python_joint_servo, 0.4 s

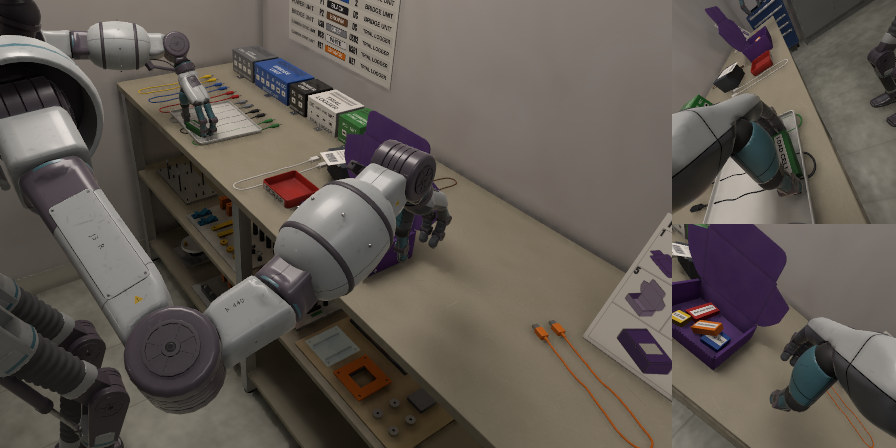R joints 27 69 9 107 72 -71 2, 635 -550 1031, 1 0 -100, 98 21 1, 60, tips 22 18 153, 29 98 155, 6 98 155. L joints 55 70 -39 93 107 -71 -72, 613 450 874, 0 0 -100, -17 98 0, 86, tips 22 -1 154, 30 -106 155, 6 -109 154. Torso joints 480. Base. Camera -47 -1167 1697, 50 65 -57, 81 -58 6
right.servo_j([0.467, 1.204, 0.166, 1.873, 1.259, -1.241, 0.030])
right.gripper.move(0.060)
right.move_thumb(0.022, 0.018, 0.153)
right.move_index(0.029, 0.098, 0.155)
right.move_middle(0.006, 0.098, 0.155)
left.servo_j([0.953, 1.219, -0.681, 1.627, 1.873, -1.240, -1.250])
left.gripper.move(0.086)
left.move_thumb(0.022, -0.001, 0.154)
left.move_index(0.030, -0.106, 0.155)
left.move_middle(0.006, -0.109, 0.154)
torso.move(0.480)
base.move(0.000, 0.000, 0.000)

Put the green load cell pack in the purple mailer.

right.move_thumb(0.021, 0.018, 0.153)
right.move_index(0.029, 0.097, 0.155)
left.servo_j([0.954, 1.219, -0.681, 1.629, 1.872, -1.241, -1.248])
left.gripper.move(0.067)
left.move_thumb(0.022, -0.016, 0.155)
left.move_index(0.030, -0.099, 0.155)
left.move_middle(0.006, -0.103, 0.154)
